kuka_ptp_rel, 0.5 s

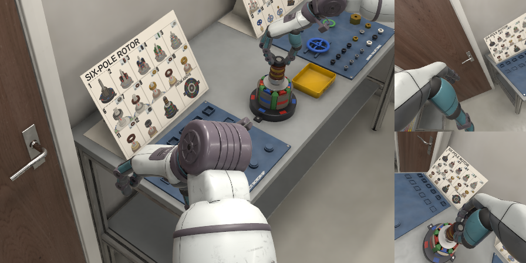R joints 138 80 -111 111 82 -53 19, 683 -431 196, -1 0 -100, 96 27 -1, 28, tips 22 34 153, 34 82 155, 9 83 154. L joints 121 75 -58 122 -96 95 -135, 585 357 437, 0 0 -100, -100 0 0, 119, tips 21 14 152, 30 -130 154, 6 -130 154. Torso joints 452. Camera 219 851 1242, 36 -60 -72, -86 -51 0

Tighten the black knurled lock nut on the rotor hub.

R: PTP_REL {A1 -2.81, A2 -5.72, A3 2.55, A4 5.68, A5 -20.76, A6 -23.61, A7 53.69}
R: GRIP(12.8)
L: PTP_REL {A1 0.06, A2 0.01, A3 0.03, A4 0.06, A5 0.04, A6 0.05, A7 0.04}
